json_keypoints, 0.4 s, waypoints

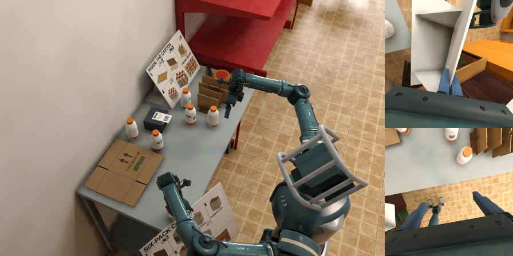R 474 -417 1162, 9 0 -100, 0 -100 0, 110. L 447 198 1126, -45 21 -87, -79 36 49, 3. Base. Camera 186 713 2432, 25 -57 -78, -92 -39 -1
{"right": {"points": [463.6, -416.6, 1281.3, 474.2, -352.0, 1161.6, 474.7, -482.0, 1162.0]}, "left": {"points": [500.6, 172.8, 1229.9, 437.8, 202.0, 1131.2, 455.9, 193.7, 1119.9]}, "base": [0.0, 0.0, 0.000]}

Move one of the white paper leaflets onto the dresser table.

{"right": {"points": [464.8, -417.2, 1282.1, 474.2, -352.0, 1162.6, 474.6, -482.0, 1162.5]}, "left": {"points": [503.0, 219.6, 1224.9, 448.2, 260.8, 1125.9, 462.1, 250.5, 1115.9]}}
